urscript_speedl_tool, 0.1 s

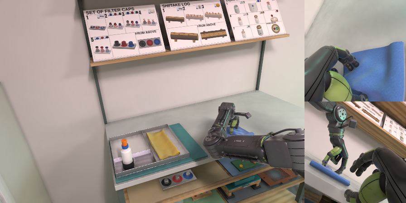R 544 661 827, -39 49 78, -19 -87 46, 35, tips 14 22 124, 24 72 125, 6 72 126, -10 40 66, -21 39 60. L 436 683 1005, 1 100 2, -60 2 -80, 57, tips 14 -11 124, 24 -82 126, 6 -82 125, -10 -40 65, -21 -39 58. Base. Camera 699, -4 41 91, 100 9 0

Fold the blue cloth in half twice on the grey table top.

speedl(in_tool([0.000, 0.000, 0.000, 0.00, 0.00, 0.00]), a=5) # right
rq_move(161) # right
set_thumb([0.000, 0.000, 0.000]) # right
set_index([0.000, 0.000, 0.000]) # right
set_middle([0.000, 0.000, 0.000]) # right
set_ring([0.000, 0.000, 0.000]) # right
set_little([0.000, 0.000, 0.000]) # right
speedl(in_tool([0.067, 0.051, -0.001, 0.00, 0.00, 0.00]), a=5) # left
rq_move(106) # left
set_thumb([0.000, 0.000, 0.000]) # left
set_index([0.000, 0.000, 0.000]) # left
set_middle([0.000, 0.000, 0.000]) # left
set_ring([0.000, 0.000, 0.000]) # left
set_little([0.000, 0.000, 0.000]) # left
set_base([0.000, 0.000, 0.00])
